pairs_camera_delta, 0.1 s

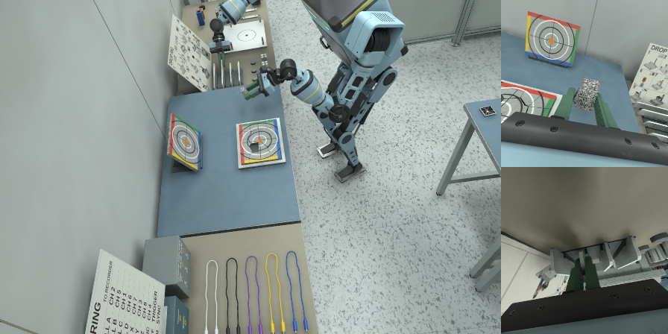R -154 -562 2117, 14 99 7, 99 -13 -8, 5. L -15 -320 1681, -83 41 38, -12 -80 59, 36. Base. Camera 2158, -15 -57 -80

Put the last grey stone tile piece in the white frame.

R: position x=+1 y=+3 z=+4 rotation rx=-0.1 ry=+0.0 rz=+0.0 grip=-5 | L: position x=+0 y=+0 z=+0 grip=-10 | base forward=+0 left=+0 turn_left=+0.0
